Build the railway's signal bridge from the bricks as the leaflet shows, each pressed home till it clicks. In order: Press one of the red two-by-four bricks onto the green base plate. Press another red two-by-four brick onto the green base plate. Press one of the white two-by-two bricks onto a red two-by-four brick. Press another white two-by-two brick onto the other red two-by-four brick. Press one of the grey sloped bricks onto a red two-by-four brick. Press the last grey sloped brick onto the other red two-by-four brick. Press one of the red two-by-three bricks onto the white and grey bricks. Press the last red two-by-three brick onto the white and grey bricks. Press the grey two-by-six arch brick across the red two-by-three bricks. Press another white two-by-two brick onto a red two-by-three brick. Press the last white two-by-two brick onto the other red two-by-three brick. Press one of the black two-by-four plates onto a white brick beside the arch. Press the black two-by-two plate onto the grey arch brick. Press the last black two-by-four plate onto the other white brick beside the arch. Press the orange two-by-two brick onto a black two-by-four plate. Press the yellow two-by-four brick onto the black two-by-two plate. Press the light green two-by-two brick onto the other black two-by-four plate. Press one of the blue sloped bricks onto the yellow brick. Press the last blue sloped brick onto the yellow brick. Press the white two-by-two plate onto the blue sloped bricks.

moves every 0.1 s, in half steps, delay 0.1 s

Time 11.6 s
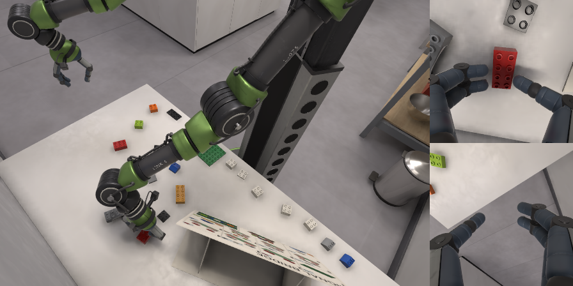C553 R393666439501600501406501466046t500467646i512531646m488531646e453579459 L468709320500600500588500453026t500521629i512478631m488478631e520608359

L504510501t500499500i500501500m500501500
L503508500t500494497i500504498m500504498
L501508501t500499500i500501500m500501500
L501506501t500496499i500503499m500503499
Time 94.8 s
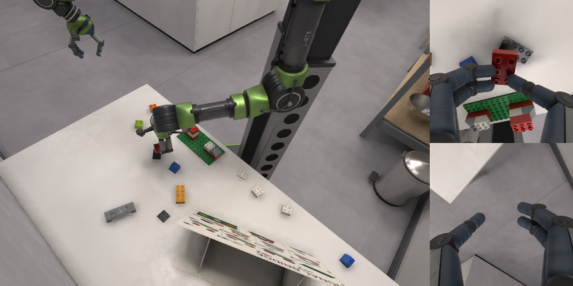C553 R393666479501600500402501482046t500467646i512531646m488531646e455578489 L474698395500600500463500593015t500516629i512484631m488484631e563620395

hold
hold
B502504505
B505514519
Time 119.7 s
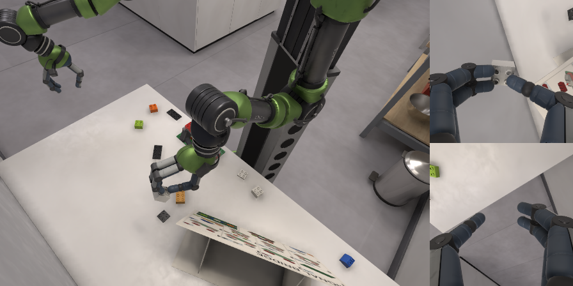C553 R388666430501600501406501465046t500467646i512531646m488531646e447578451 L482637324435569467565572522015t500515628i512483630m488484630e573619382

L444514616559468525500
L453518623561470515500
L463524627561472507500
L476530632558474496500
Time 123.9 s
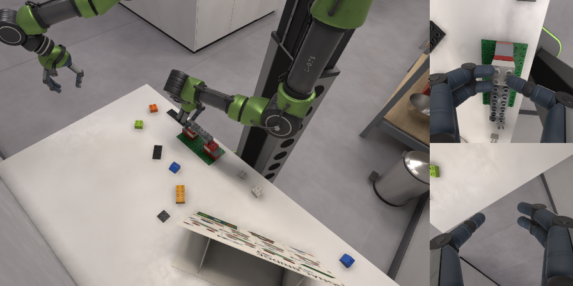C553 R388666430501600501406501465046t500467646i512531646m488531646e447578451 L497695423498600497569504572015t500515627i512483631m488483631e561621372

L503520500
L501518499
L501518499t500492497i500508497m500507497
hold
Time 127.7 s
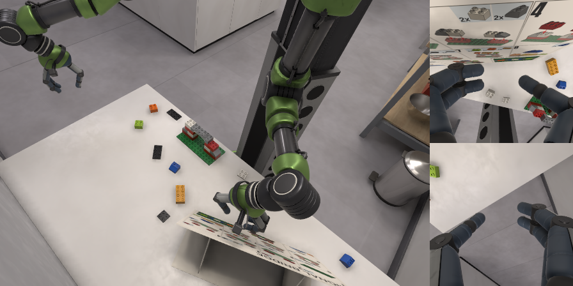C553 R388666430501600501406501465046t500467646i512531646m488531646e447578451 L538667314498600494413501549045t500531629i512470631m488470630e560618395

L622562520472532477500
L609572549483534477500
L593580573493536482500
L571582599506534489500
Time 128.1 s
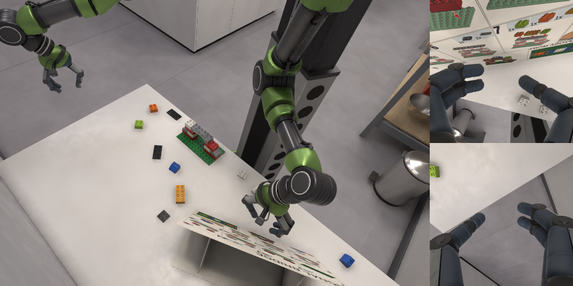C553 R388666430501600501406501465046t500467646i512531646m488531646e447578451 L558678320507598481425518564045t500531629i512470631m488470630e554615405

L548582616516532496500
L528584627523526500500
L516586632524522504500
L507586623523516506500
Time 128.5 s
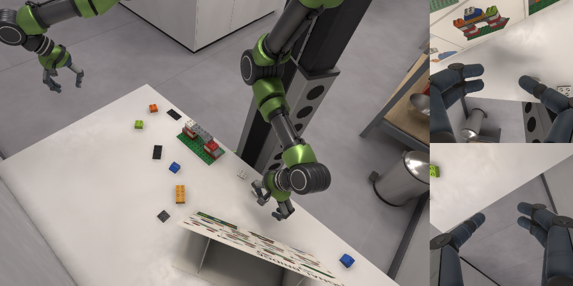C553 R388666430501600501406501465046t500467646i512531646m488531646e447578451 L564693341504599490437511577045t500531629i512470631m488470630e545612411

L500582610518510507500
L497572588514506506500
L497558565510502504500
L499536538
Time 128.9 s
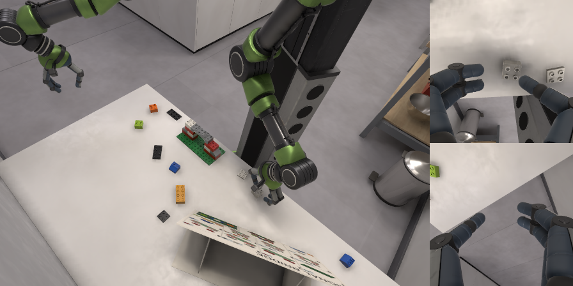C553 R388666430501600501406501465046t500467646i512531646m488531646e447578451 L564706358500600499441501580045t500531629i512470631m488470630e538610411

hold
hold
hold
L504504501t500496500i500504500m500504500
L504510501t500488500i500512500m500512500
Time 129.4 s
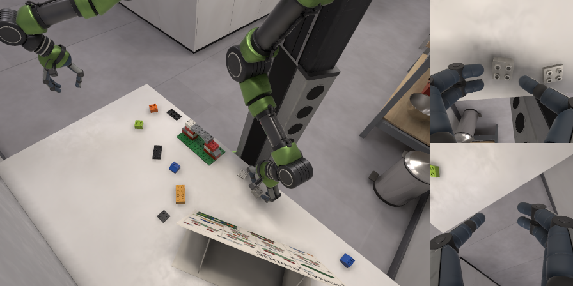C553 R388666430501600501406501465046t500467646i512531646m488531646e447578451 L563708360500600500440500580043t500531629i512471631m488471630e537610411

L504514501i500512500
L503514500t500498500i500502500m500501500
L503512500t500495498i500504499m500504499
L503510500t500499500i500501500m500501500
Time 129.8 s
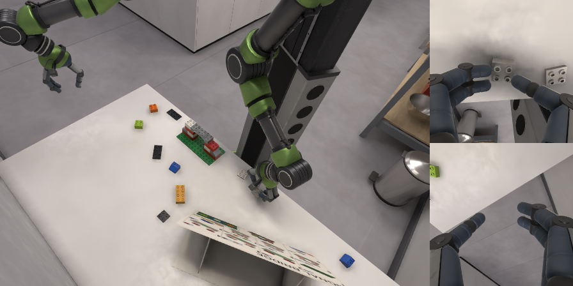C553 R388666430501600501406501465046t500467646i512531646m488531646e447578451 L564711360500600500440500580026t500522629i512479631m488478630e537611410

L501510501t500495498i500505499m500504499
L501510501t500493497i500506498m500506498
Lt500500501i500501500m500501500
Lt500498500i500502500m500502500
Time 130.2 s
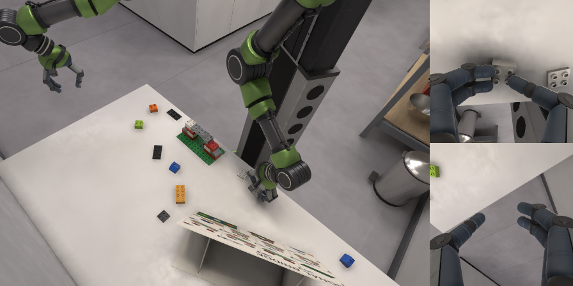C553 R388666430501600501406501465046t500467646i512531646m488531646e447578451 L564712360500600500440500580016t500516627i512484629m488483629e537611409

Lt500503503i500498502m500499502
Lt500503503
Lt500504503m500499501
Li500504500m500504500
Lt500502502i500505500m500505500
L501504501i500505500m500505500
L501506501t500499500i500501499m500501499
L500504500t500497499i500502498m500502498
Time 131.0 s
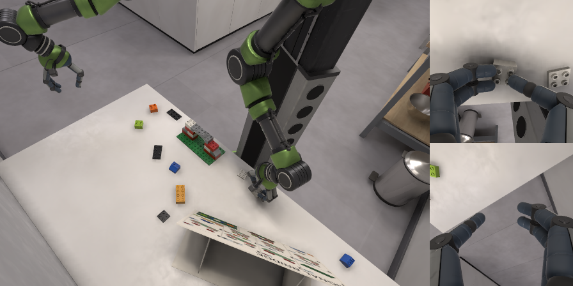C553 R388666430501600501406501465046t500467646i512531646m488531646e447578451 L564712360500600500440500580015t500517628i512485631m488485631e537611409

L496490493500502500500
L491476480497502500500
L475470458499504501500t500497499
L453474439503506506500
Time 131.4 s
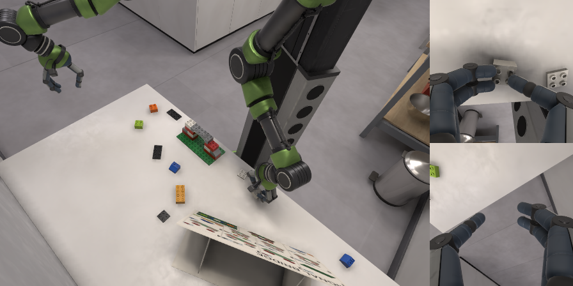C553 R388666430501600501406501465046t500467646i512531646m488531646e447578451 L562709357500600499441501581015t500517629i512485630m488485630e541611411

L425488428510506516500t500495498i500503499m500504499
L402502434518504524500m500504498
L381512455528500534500t500494497i500504498m500505498
L370514480537500537500i500505498
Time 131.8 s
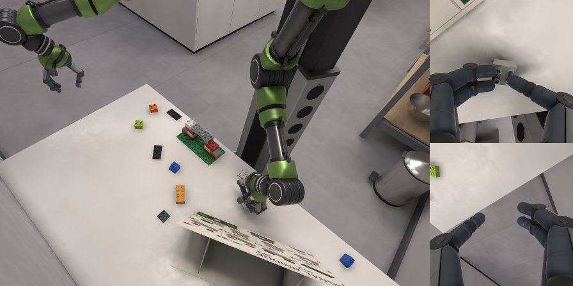C553 R388666430501600501406501465046t500467646i512531646m488531646e447578451 L546708346490599508444487582015t500517629i512485630m488485631e557616403

L367506511541502538500t500493496m500506497
L370492537542508534500t500492496i500506498
L380478558540516528500
L390466571533522521500t500491495i500507497m500507497
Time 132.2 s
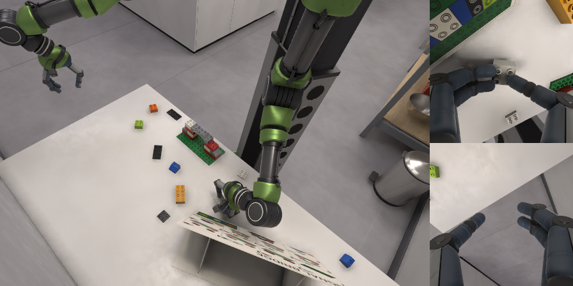C553 R388666430501600501406501465046t500467646i512531646m488531646e447578451 L523708351473591532453458577015t500517629i512485631m488485631e563619391

L405456581527530516500
L418448585518536510500
L431444586511544506500
L444442588503550503500
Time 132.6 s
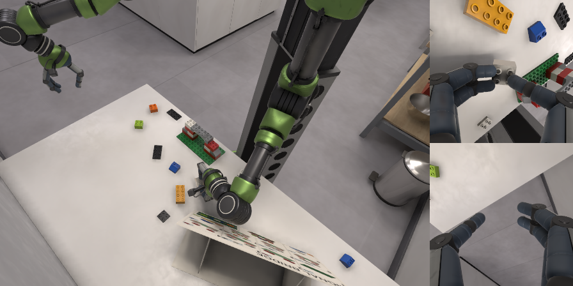C553 R388666430501600501406501465046t500467646i512531646m488531646e447578451 L508700365477584548471446579015t500517629i512485631m488485631e568620386

L459444586492556500500
L473448583484560499500
L487454578475562500500
L500462574467564501500
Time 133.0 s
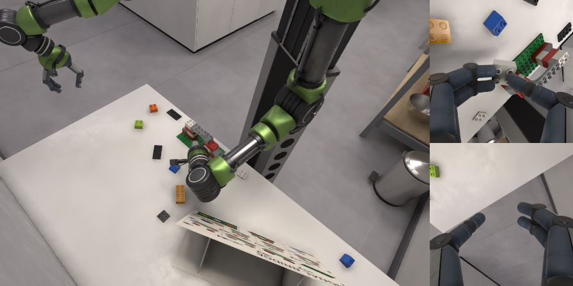C553 R388666430501600501406501465046t500467646i512531646m488531646e447578451 L502691379495589546500454589015t500517629i512485631m488485631e573619382

L514470568462566504500
L526480562456566507500
L542488557456566510500
L555496552458562514500
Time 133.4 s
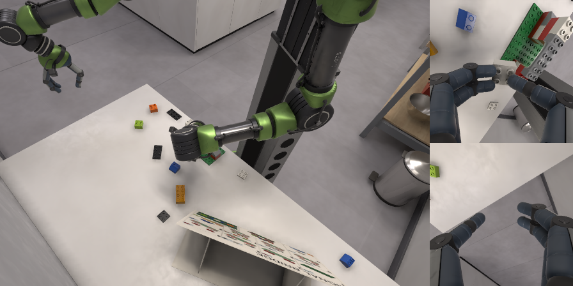C553 R388666430501600501406501465046t500467646i512531646m488531646e447578451 L506687390506597522537478590015t500517629i512485631m488485631e580619376

L565504548465556516500
L569508547472548514500
L562508542482536510500
L550506538492524506500
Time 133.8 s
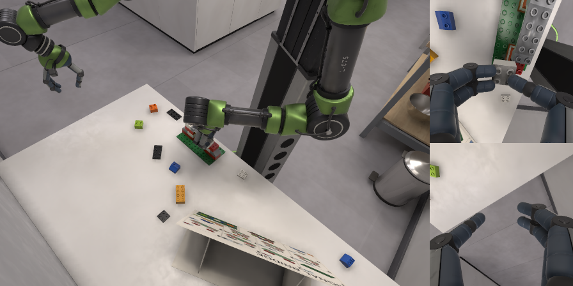C553 R388666430501600501406501465046t500467646i512531646m488531646e447578451 L517688398501600501564499577015t500517629i512485631m488485631e588616367

L531504525497512503500
hold
hold
hold
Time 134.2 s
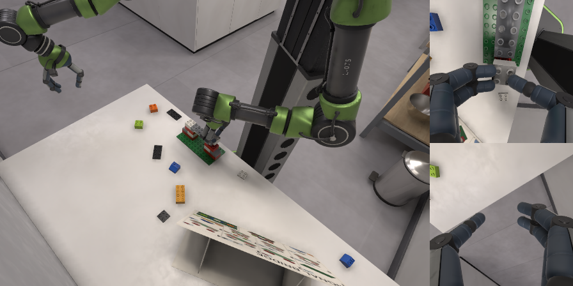C553 R388666430501600501406501465046t500467646i512531646m488531646e447578451 L520689401500600500568500573015t500517629i512485631m488485631e590615363

hold
L503504500500498500500
L501508499499496501500
L501516499
L501522501
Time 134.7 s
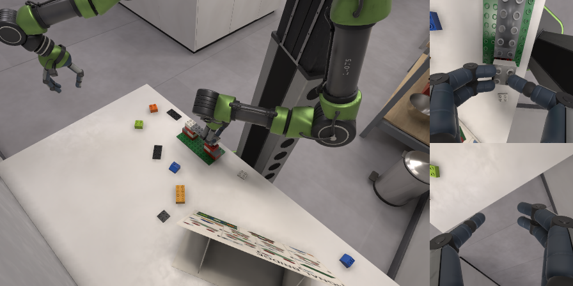C553 R388666430501600501406501465046t500467646i512531646m488531646e447578451 L520690401499600499567501574015t500517629i512485631m488485631e590615363

L501522501
L501518501
hold
L501504501t500490494
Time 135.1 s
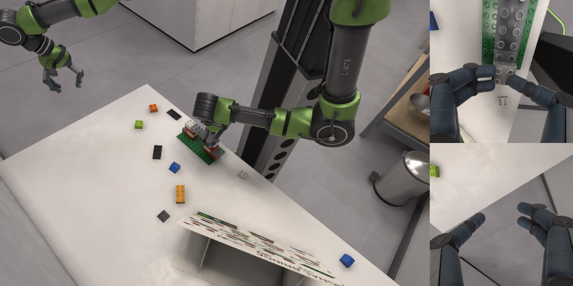C553 R388666430501600501406501465046t500467646i512531646m488531646e447578451 L520693401499600499567501575015t500517629i512485631m488485631e589616363

hold
hold
L503502500501500501500
L501504499
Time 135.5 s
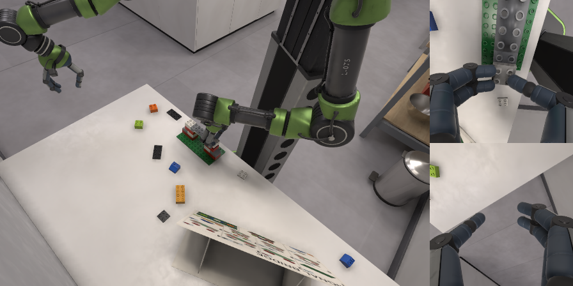C553 R388666430501600501406501465046t500467646i512531646m488531646e447578451 L520694401499600499567501575015t500516628i512485631m488485631e589616363

L501508499
L500510500
L501512501
L501514501
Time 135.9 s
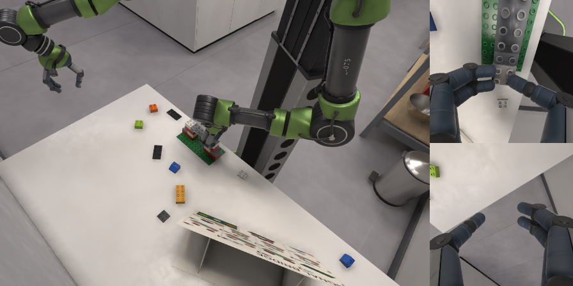C553 R388666430501600501406501465046t500467646i512531646m488531646e447578451 L520695401499600500567501574015t500516628i512485631m488485631e589616364

L501520501
L503522500
hold
L503518500500500500500t500491496i500508497
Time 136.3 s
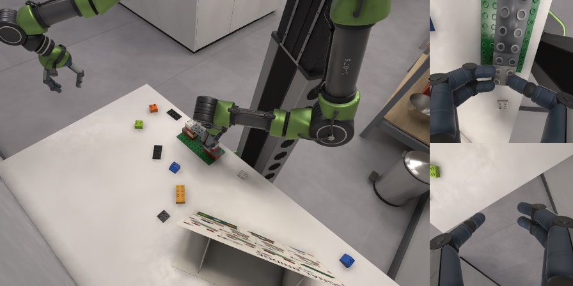C553 R388666430501600501406501465046t500467646i512531646m488531646e447578450 L520696401499600500567501574015t500516627i512485630m488484630e589616364

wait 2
L501510499t500494498i500506498m500506498
L501502499t500498499i500502499m500502499
L503498500t500501500i500499500m500499500
L501496501t500502500i500498500m500497500
L501492501t500504500i500496500m500496500
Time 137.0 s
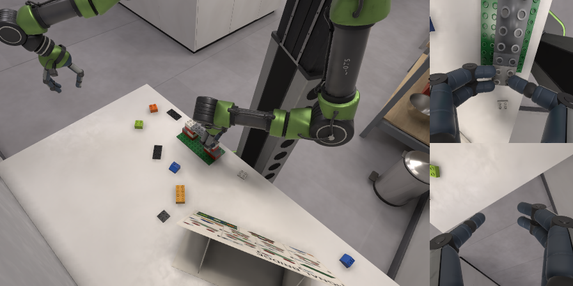C553 R388666430501600501406501465046t500467646i512531646m488531646e447578451 L520696401499600500567501574016t500517627i512485629m488484630e589616364

L500486500500502500500t500507501i500493501m500492501
L492472500500506500500t500512502i500487501m500488501
L472460500500514500500
L432464503501526504500t500507501m500493500
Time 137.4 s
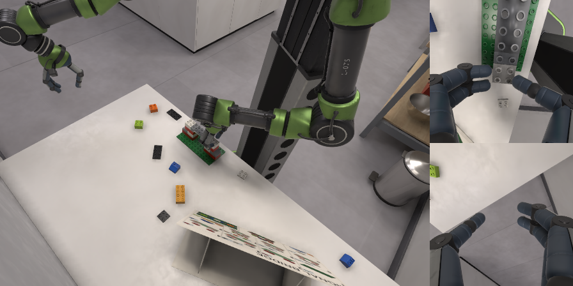C553 R388666430501600501406501465046t500467646i512531646m488531646e447578451 L519693401499600500568501573035t500527629i512475630m488475631e588616364

L393480503501538507500
L367500506500542511500
L357512507499544513500i500499500
L361524506499544513500
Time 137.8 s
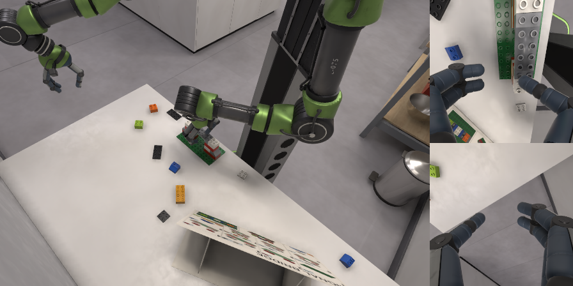C553 R388666430501600501406501465046t500467646i512531646m488531646e447578451 L501690401494600502582504557044t500531629i512470630m488470631e570620370

L367530503497544511500
L380538499496546507500
L394542496494548503500
L414548493494546497500
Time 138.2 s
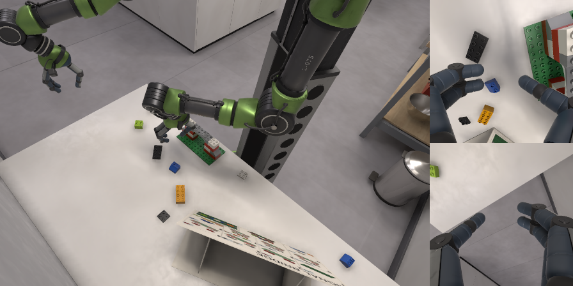C553 R388666430501600501406501465046t500467646i512531646m488531646e447579451 L478696402490599503594509533045t500531629i512470630m488470631e547620376

L434550490494544492500
L456552490493536487500
L477550492494528486500
L493544493497518489500
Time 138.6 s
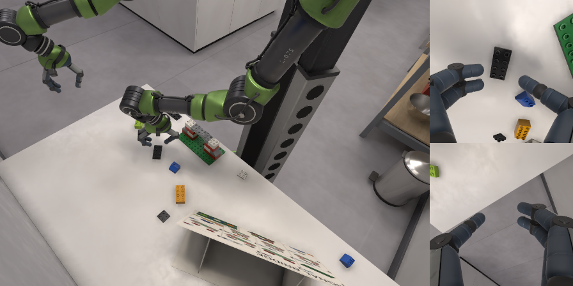C553 R388666430501600501406501465046t500467646i512531646m488531646e447579451 L467705400496600501600504508045t500531629i512470630m488470631e528616380

L500536494499510493500
L503522497
hold
hold
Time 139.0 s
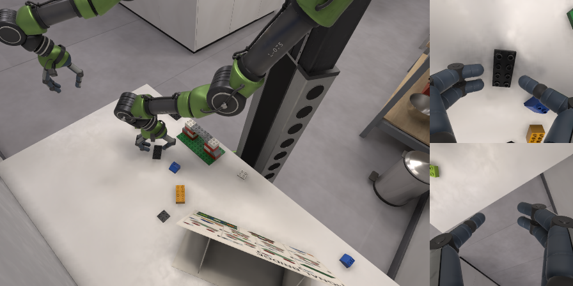C553 R388666430501600501406501465046t500467646i512531646m488531646e447579451 L466711400500600500600500501045t500531629i512470630m488470631e522613382

hold
L503504500t500496500i500504500m500504500
L504508499t500488500i500512500m500512500
L504512499m500512500
L503512497t500499500i500501500m500501500
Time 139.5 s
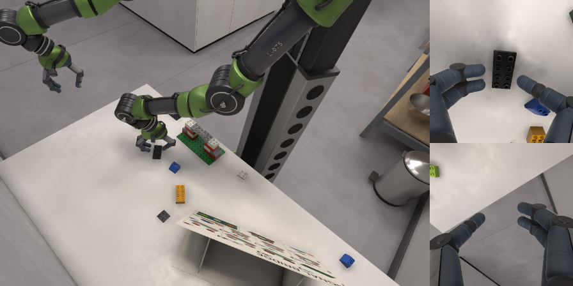C553 R388666430501600501406501465046t500467646i512531646m488531646e447579451 L466712400500600500600500502031t500524629i512476631m488476631e521613382

L501510499t500496498i500504499m500504498
L500508500t500499500i500501500m500501500
L501508501t500494499i500505499m500505499
L501510501t500493497i500506498m500506498
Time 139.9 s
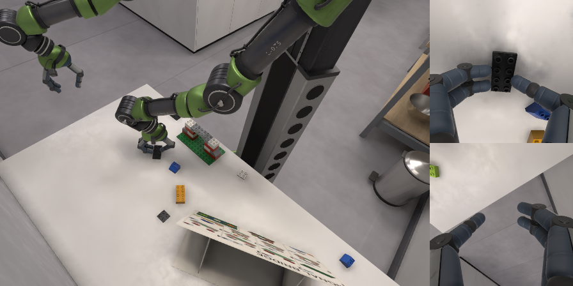C553 R388666430501600501406501465046t500467646i512531646m488531646e447579451 L466714399500600500600500502023t500520628i512480630m488481630e520612382

Lt500499501i500502500m500501500
Lt500499500i500501500m500501500
Lt500503503i500499502m500499502
Li500499501
Lt500504504
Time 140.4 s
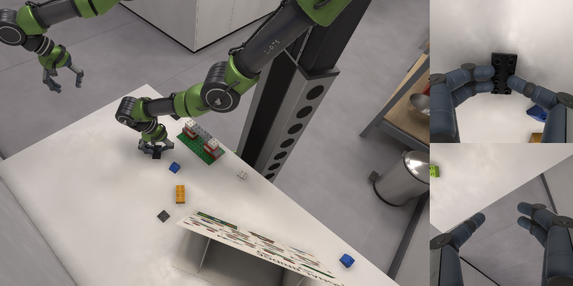C553 R388666430501600501406501465046t500467646i512531646m488531646e447579451 L466715400500600500600500502017t500516628i512483630m488483630e519611382

L504502499t500499502i500504500m500503500
Li500505500m500505500
L504504499t500502501m500505500
Lt500499500i500501499m500501499
Lt500495497i500503497m500503497
Lt500496498i500502498m500502498
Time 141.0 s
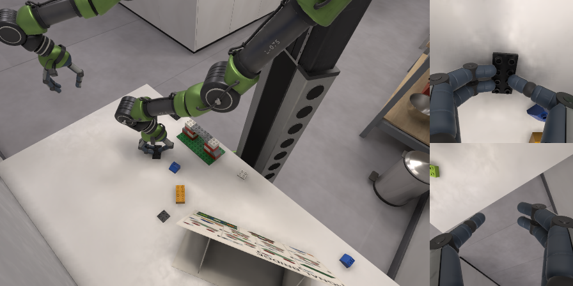C553 R388666430501600501406501465046t500467646i512531646m488531646e447579451 L466715400500600500600500502015t500517628i512484630m488485630e518611382

L504502499t500496499
L503488500
L501470501500498503500t500495499i500504499m500504499
L499446507501492507500
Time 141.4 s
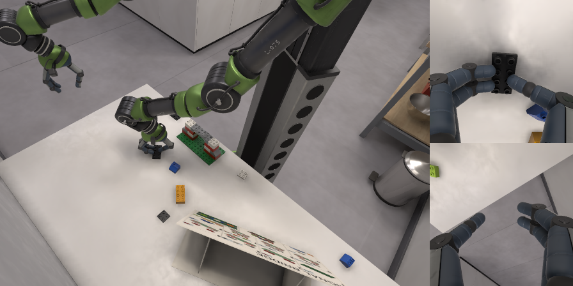C553 R388666430501600501406501465046t500467646i512531646m488531646e447579451 L466713400500600500600500502015t500516629i512484630m488484630e520612382

L500426514503484511500t500494497i500505498
L511418525503472514500t500493496i500506497m500505498
L525418537504460513500
L550424547506450508500t500492495i500507497m500506497
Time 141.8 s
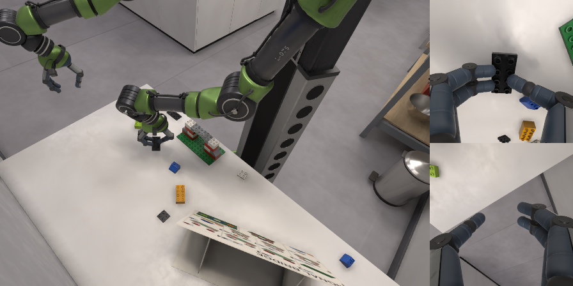C553 R388666430501600501406501465046t500467646i512531646m488531646e447579451 L467701403492600501598507516015t500516629i512484631m488484631e534617379

L572430552507444501500
L598442555504444493500
L616454554504444487500t500491495i500508496m500507497
L623470549501446484500
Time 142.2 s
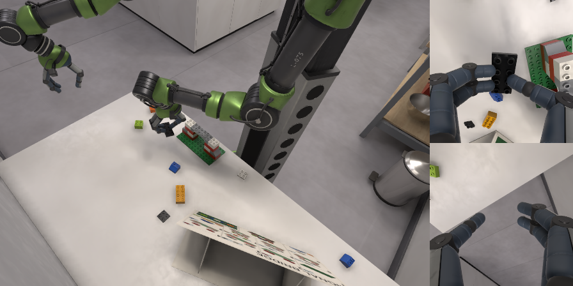C553 R388666430501600501406501465046t500467646i512531646m488531646e447578451 L481690413493600501588505547015t500516629i512484631m488484631e550621376

L619488545500448486500
L595510538499458490500
L566524530500468494500
L535522518501480499500
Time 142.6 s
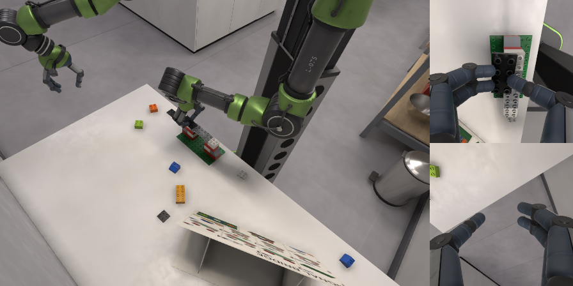C553 R388666430501600501406501465046t500467646i512531646m488531646e447578451 L498690419500600499573501569015t500516629i512484631m488484631e563621371

L516512507
hold
hold
hold
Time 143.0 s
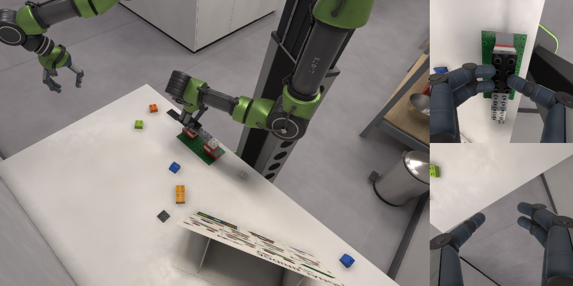C553 R388666430501600501406501465046t500467646i512531646m488531646e447578451 L500692420500600500569500572015t500516629i512484631m488484631e564621370

L501502501501502499500
L501504501503502497500
L500508500
L501512499
L501518499
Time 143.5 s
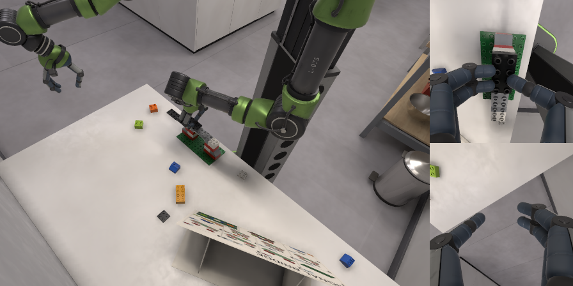C553 R388666430501600501406501465046t500467646i512531646m488531646e447578451 L500693420501600501570499571015t500516629i512484631m488484631e564621371

L503520500
L503526500
L503532500
hold
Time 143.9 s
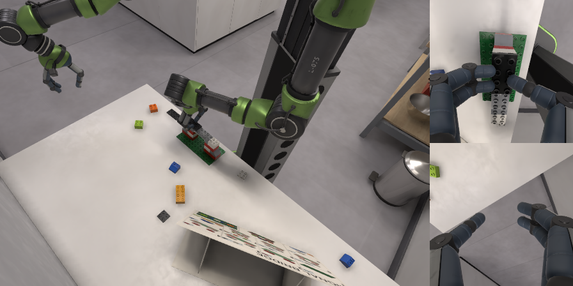C553 R388666430501600501406501465046t500467646i512531646m488531646e447578450 L500694420501600501570498571015t500516628i512484630m488484630e563621371

hold
hold
L503512500t500493498i500506499m500506499
L503502500t500498500i500502500m500502500
L503498500t500501500i500499500m500499500
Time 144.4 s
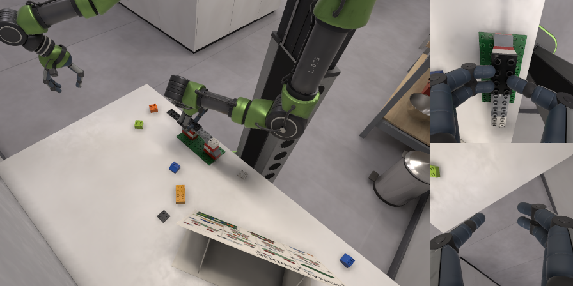C553 R388666430501600501406501465046t500467646i512531646m488531646e447578450 L500695420501600501570498571015t500516627i512484630m488484629e563621371

L503494500t500502500i500498500m500498500
L503492500t500504500i500496500m500496500
L503486497t500505500i500495500m500495500
L499472484t500512502i500488501m500488501
